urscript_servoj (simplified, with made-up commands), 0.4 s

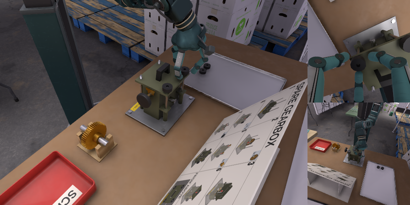R joints 62 16 88 31 -79 130, 330 -359 162, 0 1 -100, -98 19 0, 46, tips 0 -31 152, 27 16 152, -27 16 152. Torso joints 805. Base. Camera 120 -893 571, 14 69 -70, 98 -19 1
servoj([1.0883, 0.2853, 1.5355, 0.5372, -1.3750, 2.2652])
rq_move(176)
set_thumb([0.000, -0.031, 0.152])
set_index([0.027, 0.016, 0.152])
set_middle([-0.027, 0.016, 0.152])
set_torso([0.805])
set_base([0.000, 0.000, 0.0000])

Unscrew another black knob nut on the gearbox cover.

servoj([0.9890, 0.2088, 1.6428, 0.1306, -1.1583, 2.9462])
set_thumb([0.000, -0.030, 0.153])
set_index([0.027, 0.016, 0.153])
set_middle([-0.027, 0.016, 0.151])
set_base([0.000, 0.000, 0.0003])
